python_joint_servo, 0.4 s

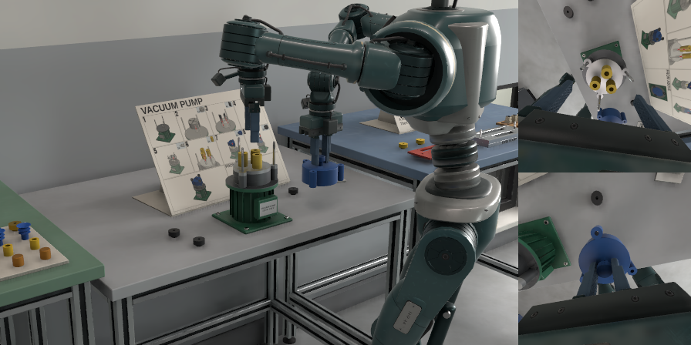R joints 97 34 -118 126 -100 67 123, 322 -111 133, 0 -1 -100, -50 -87 1, 25. L joints 99 20 -101 95 -82 82 103, 450 39 231, 0 0 -100, 50 -86 0, 110. Torso joints 461. Base. Camera -211 1540 655, 37 -87 -31, -92 -39 0
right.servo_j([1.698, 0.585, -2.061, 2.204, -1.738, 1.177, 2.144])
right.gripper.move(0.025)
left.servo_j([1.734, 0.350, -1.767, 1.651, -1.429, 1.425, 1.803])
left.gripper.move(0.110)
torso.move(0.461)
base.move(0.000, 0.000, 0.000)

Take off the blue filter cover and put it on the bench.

right.servo_j([1.558, 0.533, -2.150, 2.105, -1.909, 1.088, 2.180])
right.gripper.move(0.000)
left.servo_j([1.750, 0.349, -1.789, 1.654, -1.416, 1.404, 1.800])
torso.move(0.460)
